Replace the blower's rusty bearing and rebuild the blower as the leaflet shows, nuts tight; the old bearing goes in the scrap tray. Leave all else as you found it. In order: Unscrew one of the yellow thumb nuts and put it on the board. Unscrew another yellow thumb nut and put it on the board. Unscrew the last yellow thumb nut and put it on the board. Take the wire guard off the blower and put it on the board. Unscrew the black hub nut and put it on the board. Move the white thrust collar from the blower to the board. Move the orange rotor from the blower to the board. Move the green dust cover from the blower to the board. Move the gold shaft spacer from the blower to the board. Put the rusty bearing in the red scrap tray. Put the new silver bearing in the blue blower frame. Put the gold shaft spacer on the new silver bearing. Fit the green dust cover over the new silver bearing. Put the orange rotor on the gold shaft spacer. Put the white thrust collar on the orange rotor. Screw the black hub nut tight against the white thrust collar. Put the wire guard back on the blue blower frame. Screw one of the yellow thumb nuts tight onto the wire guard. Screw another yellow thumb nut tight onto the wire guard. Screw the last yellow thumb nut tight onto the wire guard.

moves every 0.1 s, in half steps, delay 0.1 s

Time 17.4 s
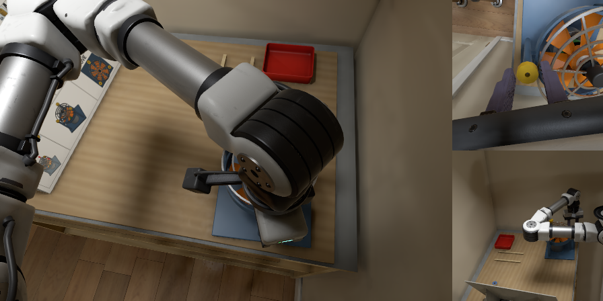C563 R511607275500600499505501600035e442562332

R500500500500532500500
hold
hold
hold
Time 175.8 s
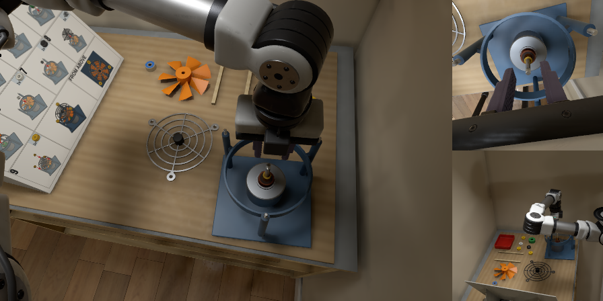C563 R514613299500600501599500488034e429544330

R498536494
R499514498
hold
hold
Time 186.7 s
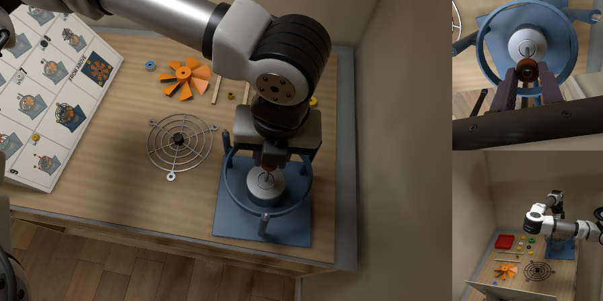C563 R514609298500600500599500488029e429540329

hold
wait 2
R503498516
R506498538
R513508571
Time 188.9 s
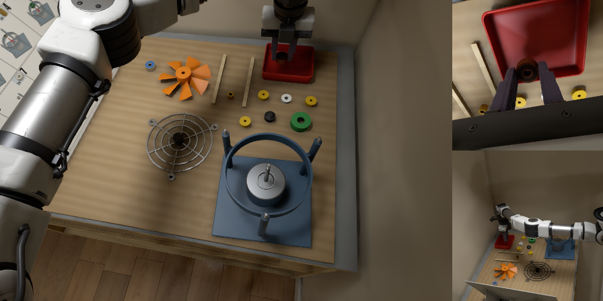C563 R529637382500600500599500488029e456565331

R502500499
hold
hold
R501514502
R499530503
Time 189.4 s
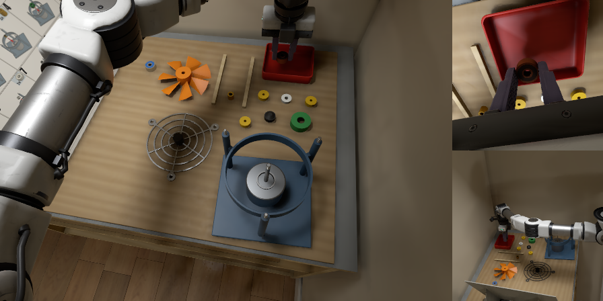C563 R529637383500600500599500488029e456566331

R499542503
R499540503
R500532500
R498524501500500500518
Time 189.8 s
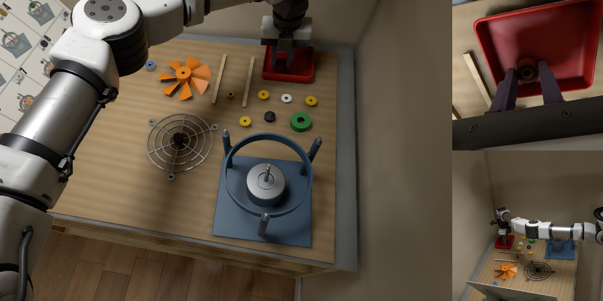C563 R529645383500600500599500487029e457570330

R498512501
hold
hold
R500502500
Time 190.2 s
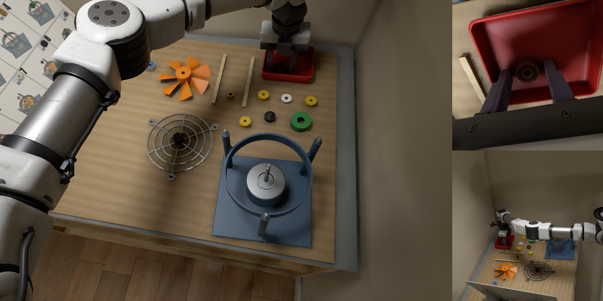C563 R529647383500600500599500487047e457571330

hold
hold
hold
R496474499
R488448502500498500500
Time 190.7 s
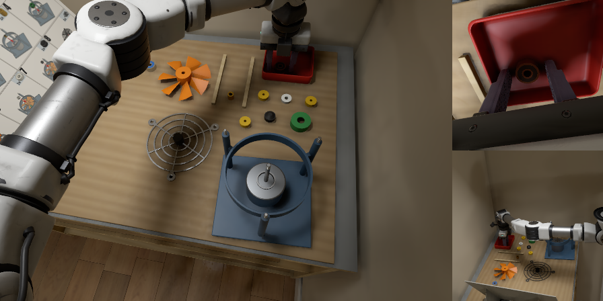C563 R529646383500600500599500487047e457570330

R464430506500496500500
R439434506500494500500
R406450508500494500500
R387468508498494501500
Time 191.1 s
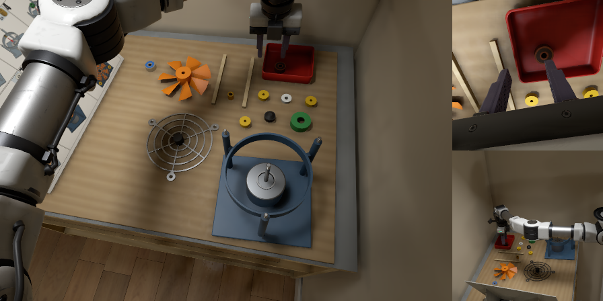C563 R517633384500600501600500491047e444562332

R374486508498494501500
R372496507500494500500
R367504507500494500500
R368506508498492501500
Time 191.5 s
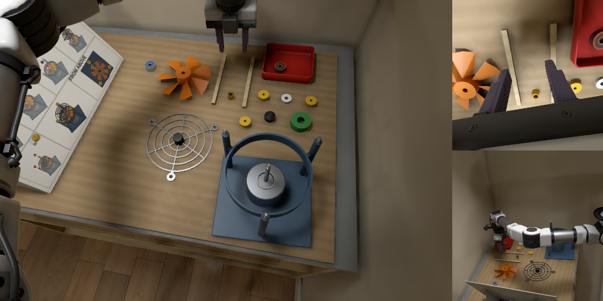C563 R491631386500600501600500495047e421560331

R370506510498492501500
R372508509498494501500
R372512509500494500500
R372516507500494500500
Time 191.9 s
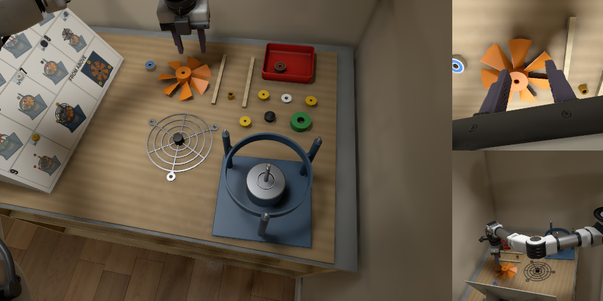C563 R465633388500600500600500500047e402559325

R376522508500494500500e428512463
R385526509498494501500e443520468
R414532508
R447530505501496502500
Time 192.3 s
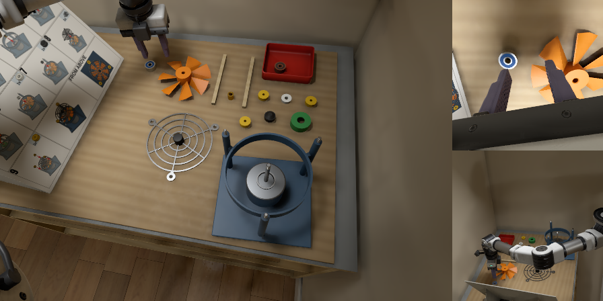C563 R442638390500600500600500504047e390562318

R477522501
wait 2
R500500500
hold
R498508501
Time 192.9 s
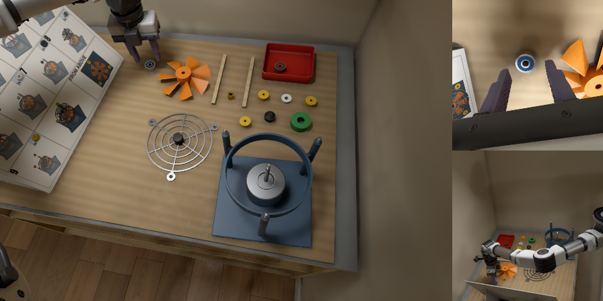C563 R439641390499600500600501505047e389563318

R496522501
R496532501
R496532499
R497522499
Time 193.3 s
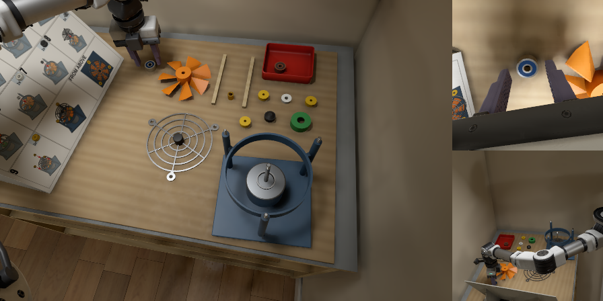C563 R439646390499600500600501505047e389566318

R500512500
hold
R500500500
R500500500500500500460
R500498500500500500460
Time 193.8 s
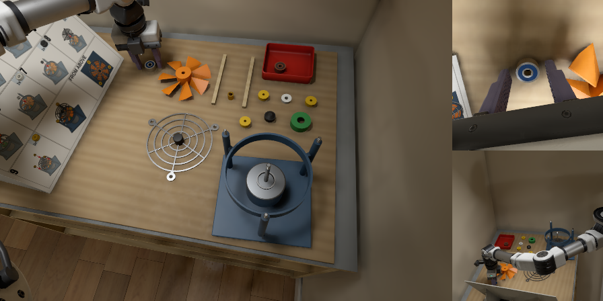C563 R439648390499600500600501505047e389567318

R500500500500500500460
R500500500500500500460
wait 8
R497502499
hold
hold
R503478497
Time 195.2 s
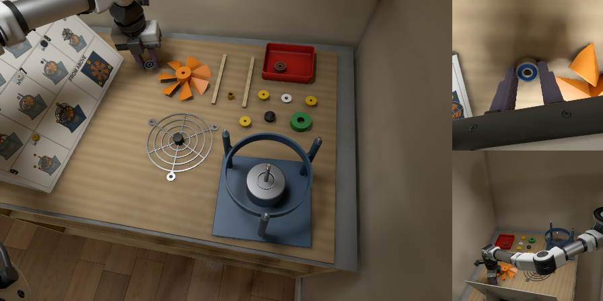C563 R439647390499600500600501505029e389567318

R509454489500502500500
R527430468500504500500
R544424443
R559426423500504500500
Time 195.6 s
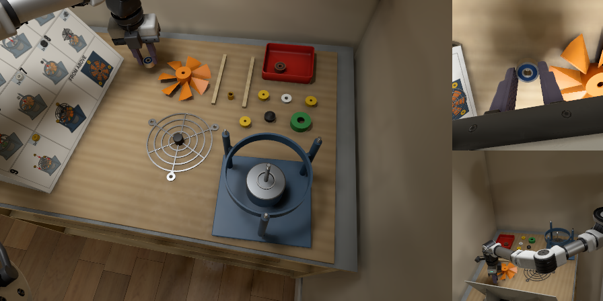C563 R442638386499600500600501503029e386560316

R564434415499506498500
R571440411497506499500
R573442410
R579444408498504501500
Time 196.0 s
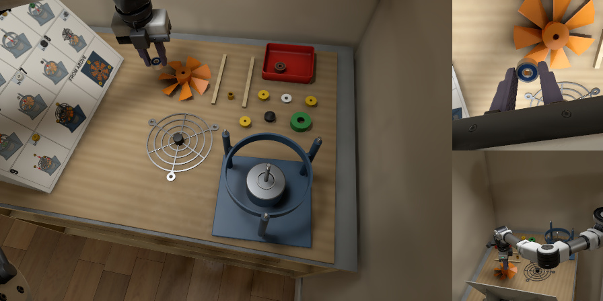C563 R455624369500600501600500500029e385551313

R580448406498506501500
R582450405
R581452408499504498500
R580456406499506498500
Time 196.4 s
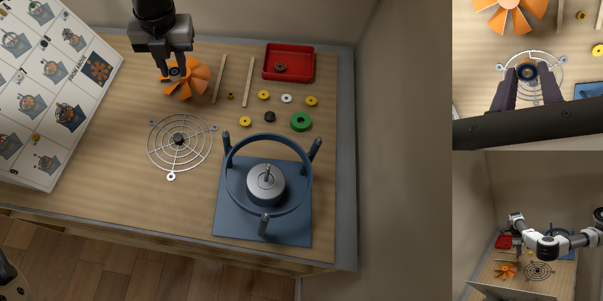C563 R473613347499600501600501497029e389543315

R578458406
R581460403498504501500e550476523
R581462401498504501500
R582466399498506501500
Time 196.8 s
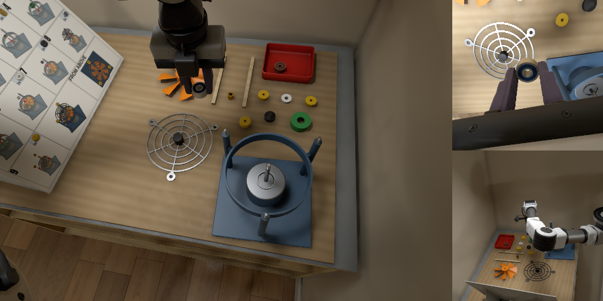C563 R487605330499600500600501494029e399537319

R583472401500506500500
R583482401499506498500e585504535
R580492404e591522537
R569514418497504499500
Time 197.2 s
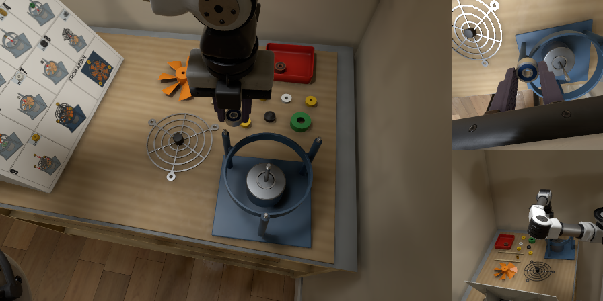C563 R503601310500600500599501490029e417536325

R554532435500504500500
R535544459
R520544478500502500500
R506530494
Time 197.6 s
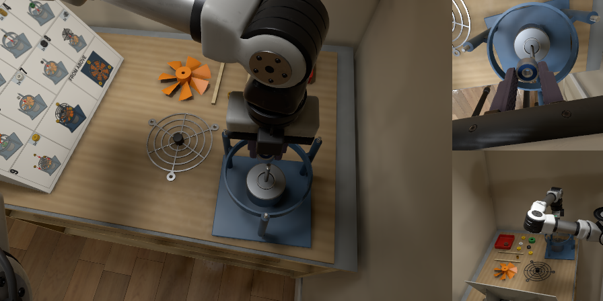C563 R513607298499600501599501488029e429538328

hold
hold
hold
hold
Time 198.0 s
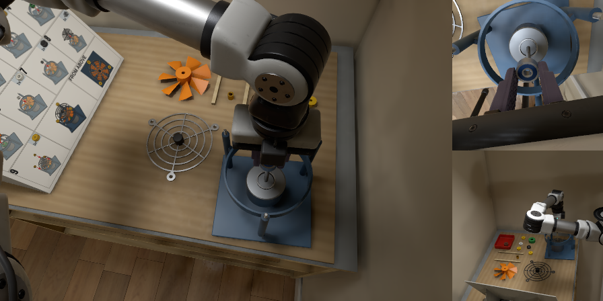C563 R513610297499600500599501487029e429539328

R502502499
R502506499
R502510499
R500512500
R500514500
